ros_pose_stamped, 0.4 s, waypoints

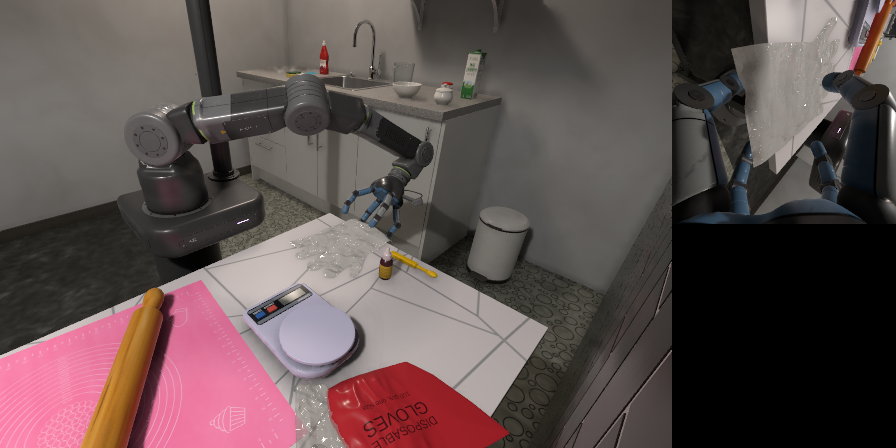R 326 365 21, 0 -78 -62, -71 -44 55, 115, tips 0 -66 147, 65 0 147, 0 66 147, -66 0 147. Camera 830 -249 482, -61 61 -51, 69 72 2
pose: {position: {x: 0.3257, y: 0.3646, z: 0.0207}, orientation: {x: 0.831, y: -0.345, z: 0.167, w: 0.403}}
gripper: {position: 0.1154}
thumb: {thumb_x: 0.0000, thumb_y: -0.0657, thumb_z: 0.1466}
index: {index_x: 0.0654, index_y: -0.0001, index_z: 0.1465}
middle: {middle_x: 0.0001, middle_y: 0.0657, middle_z: 0.1467}
ring: {ring_x: -0.0657, ring_y: -0.0001, ring_z: 0.1467}

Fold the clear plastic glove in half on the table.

pose: {position: {x: 0.3271, y: 0.3660, z: 0.0287}, orientation: {x: 0.829, y: -0.344, z: 0.169, w: 0.407}}
gripper: {position: 0.1159}
thumb: {thumb_x: 0.0000, thumb_y: -0.0658, thumb_z: 0.1466}
index: {index_x: 0.0658, index_y: -0.0002, index_z: 0.1465}
middle: {middle_x: 0.0000, middle_y: 0.0659, middle_z: 0.1466}
ring: {ring_x: -0.0657, ring_y: 0.0001, ring_z: 0.1465}
